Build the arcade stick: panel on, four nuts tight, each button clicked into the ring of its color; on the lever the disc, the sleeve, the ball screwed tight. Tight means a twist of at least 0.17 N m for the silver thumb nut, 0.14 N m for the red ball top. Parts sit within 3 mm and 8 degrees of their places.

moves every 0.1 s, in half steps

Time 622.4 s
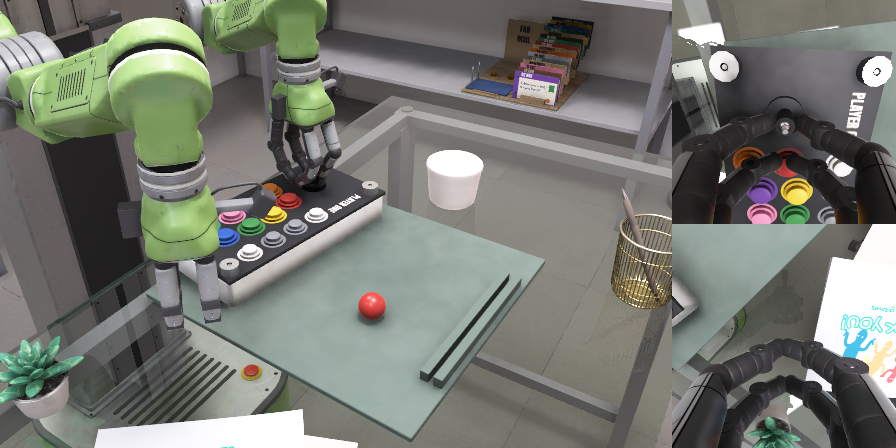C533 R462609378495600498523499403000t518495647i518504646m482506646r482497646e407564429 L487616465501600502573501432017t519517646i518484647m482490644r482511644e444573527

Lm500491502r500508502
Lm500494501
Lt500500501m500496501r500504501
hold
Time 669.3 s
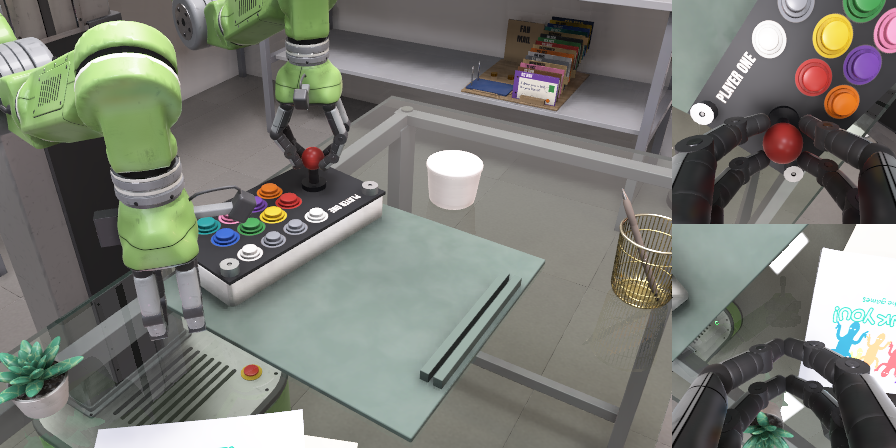C533 R459608374498600498523498403000t518495647i518506647m482506646r482496646e406565429 L489611469500600498401501511022t518519646i518481646m482481646r482519646e445573526

L498500501t500496500i500504500m500504500r500496500
Li500504500m500504500r500496500
Lt500496500i500505500m500504500r500496500
Lt500501500i500499500m500499500r500496500
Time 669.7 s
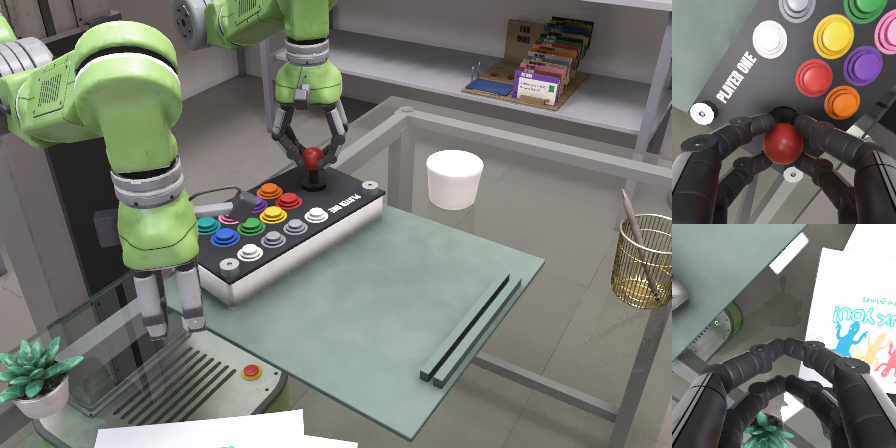C533 R459608374498600498523498403000t518495647i518506647m482506646r482496646e406565429 L489611469500600498401501510015t518515646i518484647m482484647r482515646e445573526

Lm500499500r500496500
Lt500498500i500504499m500503499r500498500
Lt500493498i500511497m500510497r500493497
Lt500490496i500516494m500516494r500488494
Lt500492497i500513495m500512495r500489495
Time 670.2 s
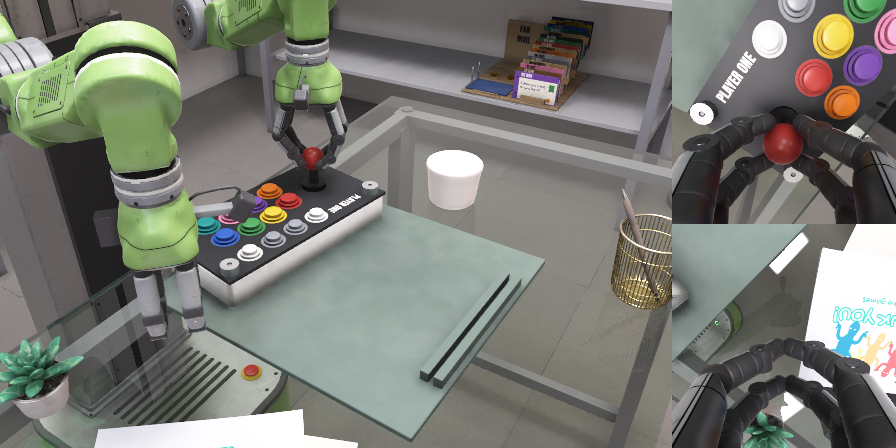C533 R459608374498600498523498403000t518495647i518506647m482506646r482496646e406565429 L489611469500600498401501510013t518514646i518485646m482486646r482512646e445574526

Lm500510496r500491496
Lm500509497
L498498501500508500500
L498498501500520500500
